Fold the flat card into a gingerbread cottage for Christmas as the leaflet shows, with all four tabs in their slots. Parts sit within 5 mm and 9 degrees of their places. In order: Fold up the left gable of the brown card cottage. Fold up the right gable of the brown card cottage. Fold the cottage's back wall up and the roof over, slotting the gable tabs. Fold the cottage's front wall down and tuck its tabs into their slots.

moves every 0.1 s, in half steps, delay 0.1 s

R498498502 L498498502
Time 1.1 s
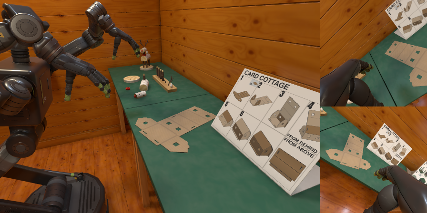C525 R441554393500600500596500526096t515488623i521606624m504606625r487607622l472604602e356522340 L458545491499600500404500474096t515512623i521394624m504394625r487393622l472396602e403528551

R496492503 L496492501
R496478501500500498500e510502486 L494478501e487472498
R494462499e517494479 L494462501500500498500e479448498
R494450499e519480478 L494446501e475436496
R494444501e520470486 L494444501e478438492
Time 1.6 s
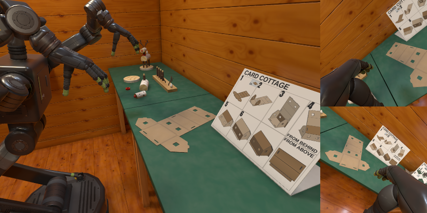C525 R440548392501600500596499526096t515488623i521606624m504606625r487607622l472604602e358522338 L458539491500600501404500474096t515512623i521394624m504394625r487393622l472396602e401522550

R498446502500500500500e516466489 L498446502e480442491
R501456504e511466492 L500456502e484450493
R501460504e509466492 L500462502e487454494
R500458502e509466492 L501460504e487454494
R500458502e509464494 L501458504e487452494
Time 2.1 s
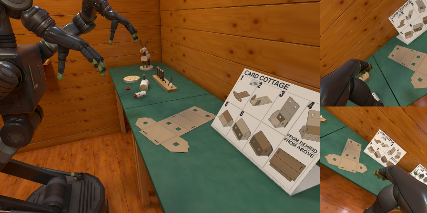C525 R440535392501600500597499526096t515488623i521606624m504606625r487607622l472604602e361513335 L457526490500600500404500474096t515512623i521394624m504394625r487393622l472396602e396507549

R501458504e509464494 L500460502e489454494
R501460504e509466494 L500462502e491456493
R502464502e509468494 L501466504e491458495
R502476502e511478492 L501478504e494466499
R501490504500500502500e511496494 L501492504e498482498
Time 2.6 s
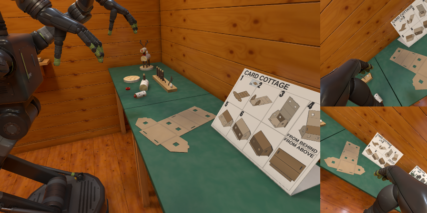C525 R440525392501600500597499526096t515488623i521606624m504606625r487607622l472604602e364503334 L458516491500600500404500474096t515512623i521394624m504394625r487393622l472396602e393495548

Le500494498
L500502502500500502500
hold
hold
hold
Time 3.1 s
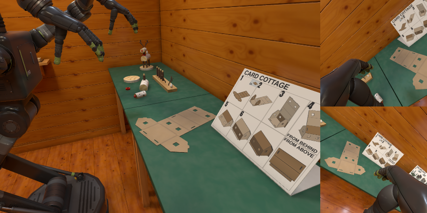C525 R441525392500600500597500526096t515488623i521606624m504606625r487607622l472604602e365502333 L458517491499600501404499474096t515512623i521394624m504394625r487393622l472396602e393493548

L498496502 B502495500
B506488501
B510480502
L507500495500500500500 B514472502
B517465502
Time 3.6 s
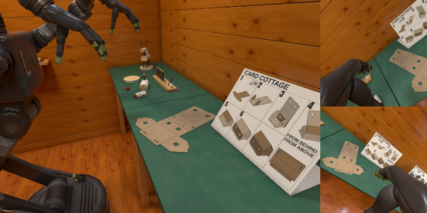C525 R445525388500600500596500527096t515488623i521606624m504606625r487607622l472604602e369502329 L462516487500600500404500473096t515512623i521394624m504394625r487393622l472396602e396493544

B520458503
L502500500 B523453503
B525449503
B526446503
B527443504
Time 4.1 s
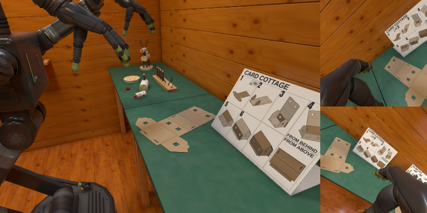C525 R464525368500600500596500528096t515488623i521606624m504606625r487607622l472604602e387502310 L480516467500600500404500472096t515512623i521394624m504394625r487393622l472396602e412493525

B528442504
B528442504
B528443504
B527445504
B525449504
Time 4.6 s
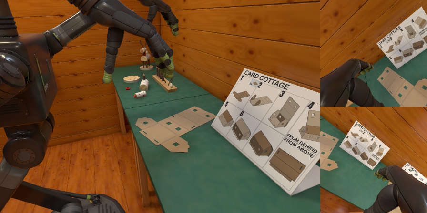C525 R489525344500600500596500529096t515488623i521606624m504606625r487607622l472604602e413502285 L504516442500600500404500471096t515512623i521394624m504394625r487393622l472396602e434493500

B522455503
B520460503
B517465502
B513472502
B510480501
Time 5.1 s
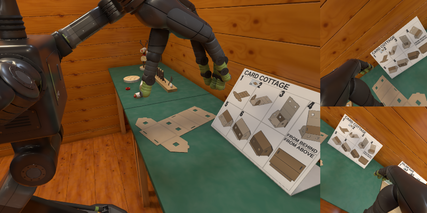C525 R507525327500600500595500530096t515488623i521606624m504606625r487607622l472604602e432501266 L521516426499600500405500470096t515512623i521394624m504394625r487393622l472396602e451493482

B506488501
hold
hold
hold
hold
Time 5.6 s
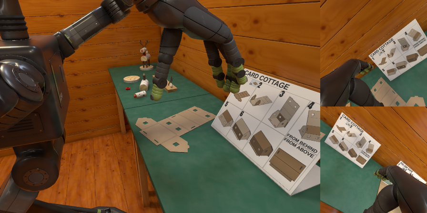C525 R510525324500600500595500530096t515488623i521606624m504606625r487607622l472604602e437501261 L523516423500600500405500469096t515512623i521394624m504394625r487393622l472396602e455493477

R503500495500500500500
R504500497
hold
hold
L497498505
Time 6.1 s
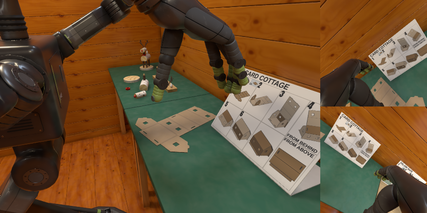C525 R511525323500600500595500530096t515488623i521606624m504606625r487607622l472604602e437502261 L524516422499600501405500469096t515512623i521394624m504394625r487393622l472396602e456493476

Lm500502500
Li498500500m500519499r500511501l500502501
Li496500500m500544485r500542494l502524507
Li495500500m502555462r502564467l506554496
Lm502542456r503552448l507562468
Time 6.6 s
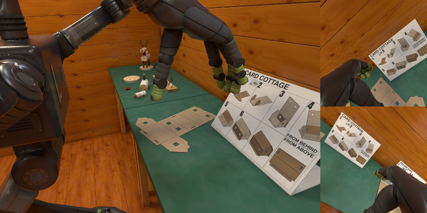C525 R510525323500600500595500530096t515488623i521606624m504606625r487607622l472604602e437502261 L524516422500600500405500469087t515512623i518395624m504427618r487422620l473410608e456493476

Li498500500m502519468r502525456l504538454
Ll502512462
Lm500501494r500500495l500500484
Lm500500496r500499495l501500495
Rm500498500
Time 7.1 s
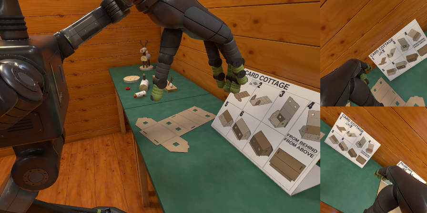C525 R510525323500600500595500530096t515488623i521606624m504606625r487607622l472604602e437502261 L524516422500600500405500469072t515512623i516395624m506457577r490461570l478462561e456493476

Ri498500500m500481499r500489501l500498501 Lm500500498
Ri496500500m500456485r500458494l502476507 Ll500500499
Ri495500500m502445462r502436467l506446496
Rm502458456r503448447l507438468
Ri498500500m502481468r502475456l504462454
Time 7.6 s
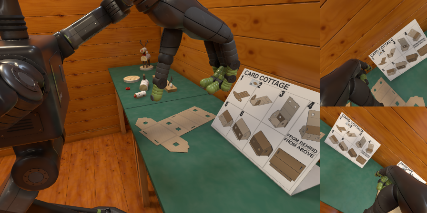C525 R510525323500600500595500530077t515488623i517605624m505553600r488551604l476564606e437502261 L524516422500600500405500469072t515512623i516395624m506457574r490460566l479461560e456493476

Rr501496479l502488462
Rm500499494l500500484
Rm500500496r500501495l501500495
Rl500500498
Rm500500498r500500498 L497502496496500501500
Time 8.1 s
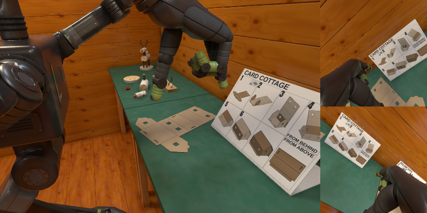C525 R510525323500600500595500530072t515488623i516605624m506543576r490539568l479539561e437502261 L524516422500600500405500469072t515512623i516395624m506457574r490460566l479461560e456493476

Rr500500499 L496504489488500500500
L495508481480500501500e499504506
Rr500501499 L491510473474500502500e496502511
L488512464467500506500e496506513
L482512454457498508500e497510517
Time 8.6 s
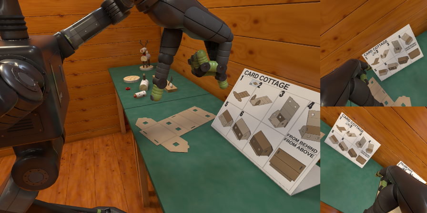C525 R510525323500600500595500530072t515488623i516605624m506543574r490540566l478539560e437502261 L522518416498599484405493470072t515512623i516395624m506457574r490460566l479461560e455494478

L477510449449496511500e494514523
L472502444442494514500e494518525
L465494439433492522500e495522527
L458484436426488529500e493524530
L455472439421484536500e491526532
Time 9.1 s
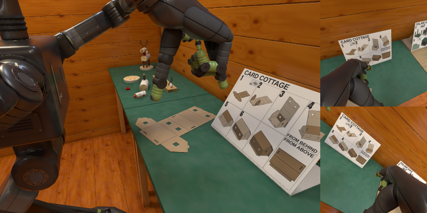C525 R510525323500600500595500530072t515488623i516605624m506543574r490540566l478539560e437502261 L515519398488576436410465476072t515512623i516394624m506457574r490460566l479461560e454498484

L454460445418480545500e489526532
L453444453412476554500e486526535
L458434467410474564500e482528538
L467426483407474573500e480530538
L478420504405472584500e478532538
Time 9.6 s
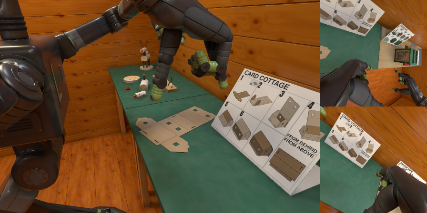C525 R510525323500600500595500530072t515488623i516605624m506543574r490540566l478539560e437502261 L504502384488502401442419506072t515512623i516394624m506457574r490460566l479461560e450504493

L492422524406472591500e476534539
L508428543405474598500e476536537
L521438563404476600500
L532452582406476600500
R500498502 L539470595407476597500
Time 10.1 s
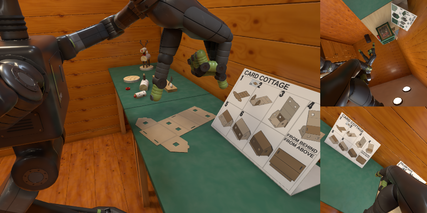C525 R510525323500600500595500530072t515488623i516605624m506543574r490540566l478539560e437502261 L507481395543437436505431572072t515512623i516394624m506457574r490460566l479461560e443513504

L542490604405478598500
L539516609405478598500
L535542610407478595500e463538531
L524564605408476591500e462532527
L513582599412474588500
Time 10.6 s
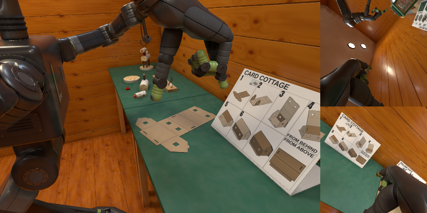C525 R510525323500600500595500530072t515488623i516605624m506543574r490540566l478539560e437502261 L520486425597476496509522597072t515512623i516394624m506457574r490460566l479461560e434522512

L500598593415470584500
L486608586419466581500e461524521
L473612576424464576500e461518519
L459612568431462571500e460514517
L447612560439460568500
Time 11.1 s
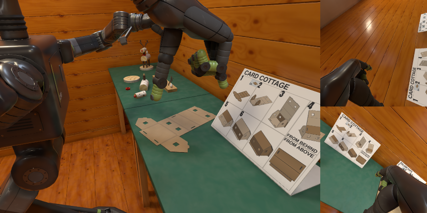C525 R510525323500600500595500530072t515488623i516605624m506543574r490540566l478539560e437502261 L514521450579560512442568546072t515512623i516394624m506457574r490460566l479461560e421530519

L436608554446458562500
L431598545453458557500
L426590539461456554500
L425578535468458548500
L428568531475462543500
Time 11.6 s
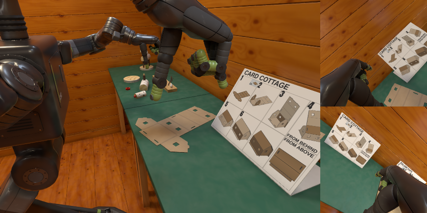C525 R510525323500600500595500530072t515488623i516605624m506543574r490540566l478539560e437502261 L496546460540592502409540495072t515512623i516394624m506457574r490460566l479461560e413533522

L432556528480464538500
L437546523485468533500e486508502
L445538520489474528500e486510502
L452530516492478524500
L462520515495482517500
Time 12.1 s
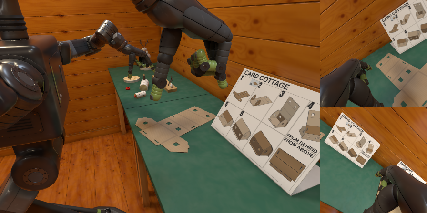C525 R510525323500600500595500530072t515488623i516605624m506543574r490540566l478539560e437502261 L477560466511599494407508463072t515512623i516394624m506457574r490460566l479461560e406535524

L473514509498488513500
L485508505499492508500
L494504503
hold
hold
hold
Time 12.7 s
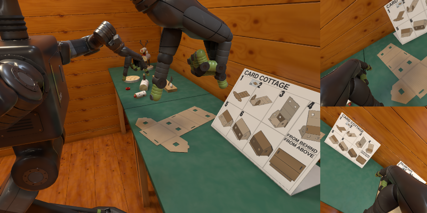C525 R510525323500600500595500530072t515488623i516605624m506543574r490540566l478539560e437502261 L471563467504600493411500455072t515512623i516394624m506457574r490460566l479461560e404535524

hold
hold
L502498502
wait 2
R501516530500488500500t500501500i500499500 L518510511500498500500t500499500i500501500
R500532561500474502500t500506502i500494502 L532520519t500494502i500506502
R500544579501468504500t500511501i500489501 L527530518500496502500t500489501i500511501
R497548586500466502500t500514501i500491501 L512534512500494500500t500486500i500515498
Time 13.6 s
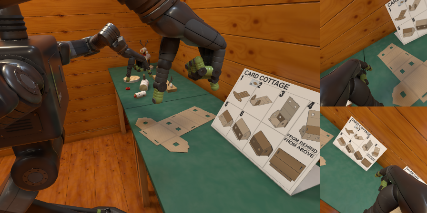C525 R510530331499600500591501542067t515491624i516602625m506543574r490540566l478539560e440502262 L476566470504600493411500454067t515509624i516398625m506457574r490460566l479461560e405536524

R497554588502462502500 L503538508500494500500t500488498i500512496
R499554585502462502500t500503500i500496500 L499536506500494500500t500491493i500510489
R502552583502462502500t500503500i500494500 L501538506500494500500t500490487i500511484
R506552582502462502500t500513500i500484500m500500498r500500498l501501498 L501540506500494500500t501490485i501511487
R507552584502464502500t500501500i500499500m501500500r500500499l501500500 L501542508500494500500t501490488i501510493
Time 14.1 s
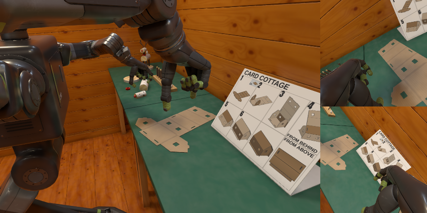C525 R510544354497600499571503570048t515503625i516590625m506543574r490540566l478539560e452493269 L477576471503600493414499449036t516489615i516421611m506457574r490460566l479461560e404540523

R507550584502464502500r500500501 L499540506500494500500t501488494i501509499
R505548584502462502500m500500501r500500501l500500501 L497540507500494500500t500496498i500501499r500500499
R502548583504462501500 L493540505502494500500t500489497i501509497m500500497r500500498l500499498
R499550585504464501500i499501500 L490540504502494500500t500499500i500502500m500499500r500499500l501500500
R499550585502464502500 L490540502500494500500t500499500m500500501r500500501l500500501
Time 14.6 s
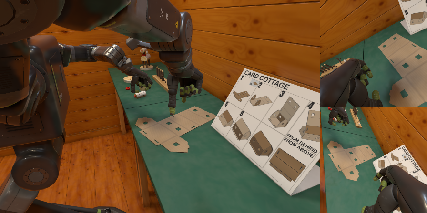C525 R511557376495600499544503590048t515504625i516590626m506543574r490540566l479539560e471487285 L476587473504600494417500444017t516476606i517432606m506457573r490460565l478461558e402544523

R497550588502462502500 L490540504500494500500t501500501r500500501
R497548590502462502500 L490538504500494502500t500495498i501507497m500500499r500500499l500500499
R497550590502462502500 L492538503t500499500i500501500m501500500r500500499l501500500
R499552589502464502500 L494540503500498500500i500499500m500500501r500499500
R499550587502464502500 L494540503m500500501r500500501l500500501
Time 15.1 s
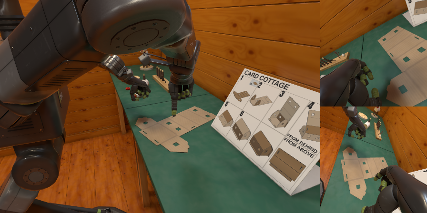C525 R510571400493600497511503599049t515503625i515591626m506543574r490540566l479539560e491493305 L474598474503600494419499441013t517473606i518435607m506457574r490460565l479461559e400548523

R497540576502468502500e551576562 L494536501
R497522541502482502500e529556529 L496520499
R500506510502494500500e509522505
Re502506498 L499496496
hold
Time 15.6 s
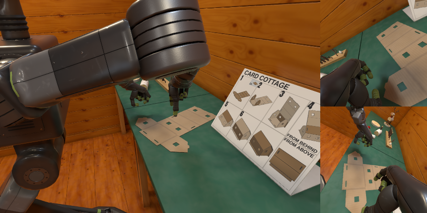C525 R510578413493600497492502600049t515503625i515591626m506543574r490540566l479539560e501507318 L473605474503600494420499441016t517475606i517432607m506457574r490460566l478461560e399551522

hold
hold
hold
R497498496
R497496496 L497496496
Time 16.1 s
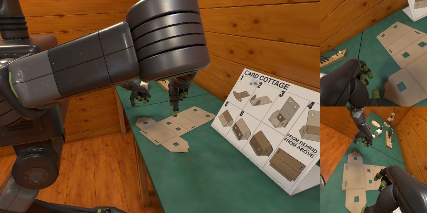C525 R510578413493600497492502600049t515503625i515591626m506543574r490540566l479539560e501507318 L473605475503600494420499441016t517475606i517432607m506457574r490460566l478461560e399551522

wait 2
L500498498
hold
R499498496
R502496489500502498500
R510492478497504496500
R518488464495506495500
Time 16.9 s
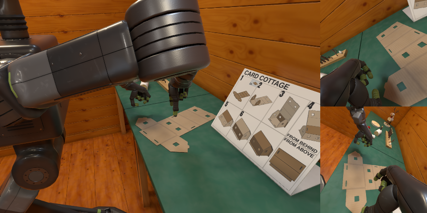C525 R510578412493600497493502600049t515503625i515591626m506543574r490540566l479539560e501506317 L473605474503600494420499441016t517475606i517432607m506457574r490460566l478461560e399551522

R526484449493506495500
R529478436491508493500e477474461
R533474421490512492500e469468453
R535470411488514490500e462464446
R533466399488516492500e457470438
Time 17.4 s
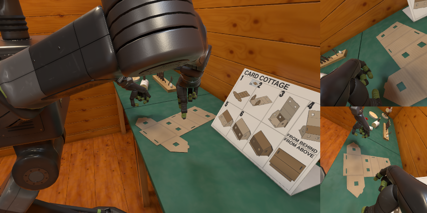C525 R517574397498600491501509600049t515503625i515591626m506543574r490540566l479539560e495501308 L473605474503600494420499441016t517475606i517432607m506457574r490460566l478461560e399551522

R528464390488518492500e450476432
R522462382489520494500e443482427
R514464380491522495500e438490425
R502468382493522497500e434500424
R490472386494520499500e430510425
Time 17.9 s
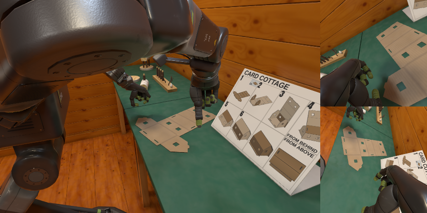C525 R525565368503598482519517597049t515503625i515591626m506543574r490540566l479539560e481496289 L473605474503600494420499441016t517475606i517432607m506457574r490460566l478461560e399551522

R481480394496520503500e431522429
R473488405501518504500e433536432
R466496419503514506500e436550436
R460504436505510507500e444560447
R456512455508506509500e454572455
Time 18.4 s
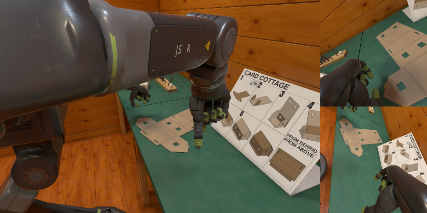C525 R519560341498598482534518592049t515503625i515591626m506543574r490540566l479539560e463504269 L473604474503600494420499441016t517475606i517432607m506457574r490460566l478461560e399551522

R455516475510502510500e466580465
R456520491510498510500e475586474
R457520508512494508500e487586486
R459518521511488506500e497580494 Le500498502
R463516531511484506500e509576507
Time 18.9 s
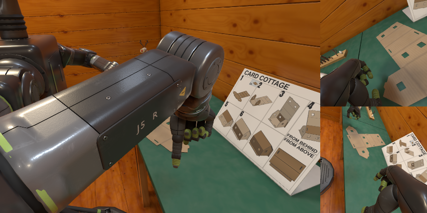C525 R507565335490599492534511593049t515503625i515591626m506543574r490540566l479539560e454527260 L473604474503600494420499441016t517475606i517432607m506457574r490460566l478461560e399551522

R466512540509482505500e518574511
R467508544509480503500e523568518
R469506546509480503500e528564523
R473502545506480499500e531554527
R475500543504480497500e533546529
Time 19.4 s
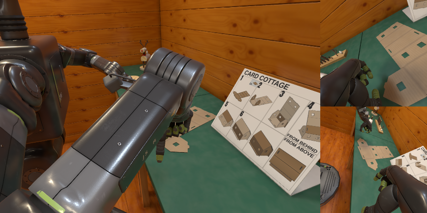C525 R498568346488599499518503598049t515503625i515591626m506543574r490540566l479539560e459546264 L473604474503600494420499441016t517475606i517432607m506457574r490460566l478461560e399551522

R478496538504480497500e531538529
R481496534502484498500e529530527
R484496527502486498500
R488496522502488498500
R493496516502492498500
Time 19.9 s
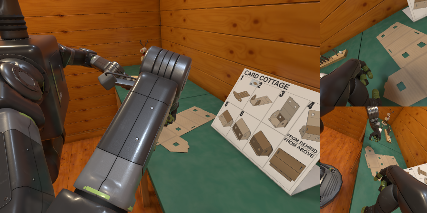C525 R492568356490600500500500600049t515503625i515591626m506543574r490540566l479539560e468556272 L473605474503600494420499441016t517475606i517432607m506457574r490460566l478461560e399550522

R495496509
R496498503500498500500
hold
hold
hold
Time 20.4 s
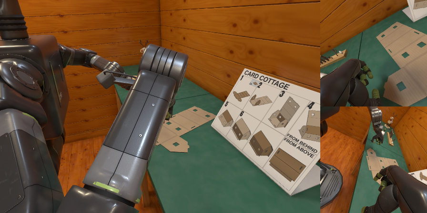C525 R491568357491600500497500600049t515503625i515591626m506543574r490540566l479539560e469557273 L473605474503600494420499441016t517475606i517432607m506457574r490460566l478461560e399550522

hold
hold
R502498502
hold
R500500502
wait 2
R507510531500494500500 L500502500
R513522563500488500500 L498506500
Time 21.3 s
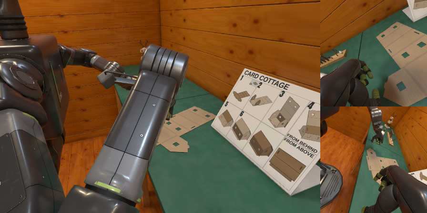C525 R491568357491600500497500600049t515503625i515591626m506543574r490540566l479539560e469557273 L473605474503600494420499441016t517475606i517432607m506457574r490460566l478461560e399550522

R517530584500484500500 L498508502
R518534590500484500500 L498510502
R518536590500482500500 L496512503
R520538590500482500500 L496512501
R518538592500482500500 L496512501
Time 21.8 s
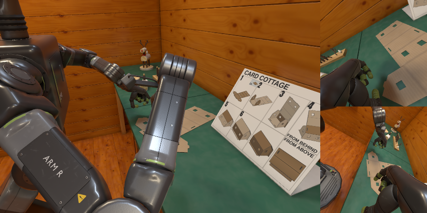C525 R495576378490600498483500599049t515503625i515591626m506543574r490540566l479539560e484568294 L472607474503600494420499441016t517475606i517432607m506457574r490460566l478461560e398551522

R517536599500482500500 L496516499
R518536602502482498500 L496518499
R519534600502482498500 L496518499
R521532598502482500500 L494520499
R521532596502482500500 L494522501
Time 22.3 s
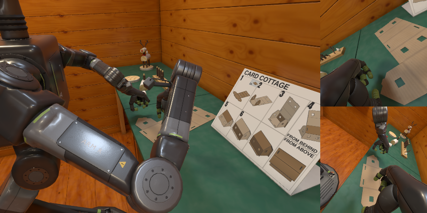C525 R500586405491599496466501594049t515503625i515591626m506543574r490540566l479539560e493573321 L471612474503600494420499441016t517475606i517432607m506457574r490460566l478461560e397553522

R518532594502482500500 L492522501
R518532592502482500500 L492520501502498498500
R516532595502484500500 L494516499
R514536595502484500500 L495514497500500500500
R513548589502482498500 L495512497
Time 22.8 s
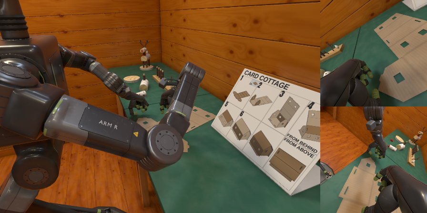C525 R505595431490599494451500587049t515503625i515591626m506543574r490540566l479539560e495571347 L470618475504600495420500440016t517475606i517432607m506457574r490460566l478461560e396555521

R511562575502482498500e487476590 L495512497
R511572553502488500500e489478563 L495512497
R511572529e494484538 L497510496
R508558511e497492517 L497508496e502498502
R504542501e497498505 L497506496
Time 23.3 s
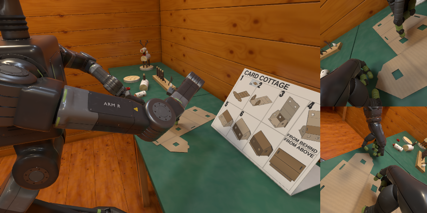C525 R508612449491599493440501580049t515503625i515591626m506543574r490540566l479539560e492565368 L469622475504600494420500440016t517475606i517432607m506457574r490460566l478461560e396556521

R500520498
R498506498
hold
R500498498
L500498498
R500506498 L500506498
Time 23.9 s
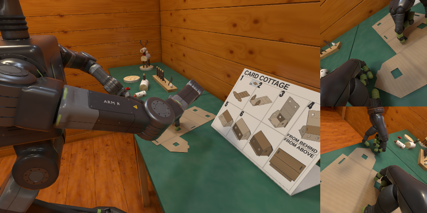C525 R509618449491599493441500580049t515503625i515591626m506543574r490540566l479539560e492565369 L469623475504600494420500440016t517475606i517432607m506457574r490460566l478461560e396556521

R500512500 L500512500
R500510500 L500510500
R499508496t499501500 L500506498
R499506496 L500504498
L500504498
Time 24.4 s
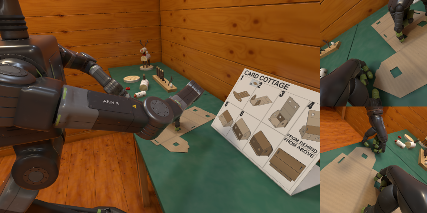C525 R509619450492599494441500580050t516502624i515590626m506543574r490540566l479539560e491565370 L469625475504600495420500440016t517475606i517432607m506457574r490460566l478461560e396557520

R499504496t499502500i501500500 Li500500501
Rt498502500 Lt501500501
Rt498503500
hold
Ri501499500 Li499499501
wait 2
R502508498t498504500 L503502493
R502512498i500499500 L506500489
L508502486t501500501
